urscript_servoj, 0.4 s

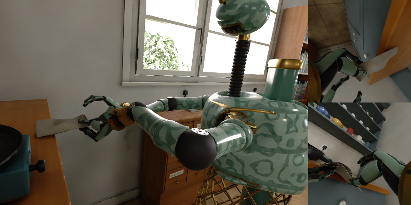R joints 83 5 90 74 -33 36 -48, 550 140 900, 62 69 -38, 49 4 87, 50, tips 12 8 105, 18 70 106, 3 71 105. L joints 103 64 83 114 51 48 63, 534 217 880, 98 -12 13, -12 13 98, 0, tips 12 -28 106, 20 -41 105, 2 -40 107. Torso joints 481. Camera 217 682 1088, 19 -96 -22, -98 -21 7
servoj([1.4509, 0.0918, 1.5723, 1.2840, -0.5805, 0.6239, -0.8314]) # right
rq_move(97) # right
set_thumb([0.012, 0.008, 0.105]) # right
set_index([0.018, 0.070, 0.106]) # right
set_middle([0.003, 0.071, 0.105]) # right
servoj([1.8038, 1.1122, 1.4514, 1.9818, 0.8829, 0.8438, 1.1078]) # left
rq_move(255) # left
set_thumb([0.012, -0.028, 0.106]) # left
set_index([0.020, -0.041, 0.105]) # left
set_middle([0.002, -0.040, 0.107]) # left
set_torso([0.481])

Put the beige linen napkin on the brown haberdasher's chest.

servoj([1.4489, 0.0768, 1.5745, 1.2557, -0.5912, 0.6118, -0.8210]) # right
rq_move(96) # right
set_index([0.018, 0.071, 0.106]) # right
servoj([1.8037, 1.1125, 1.4514, 1.9813, 0.8836, 0.8429, 1.1073]) # left
set_thumb([0.015, -0.054, 0.096]) # left
set_index([0.016, -0.027, 0.099]) # left
set_middle([0.004, -0.031, 0.102]) # left
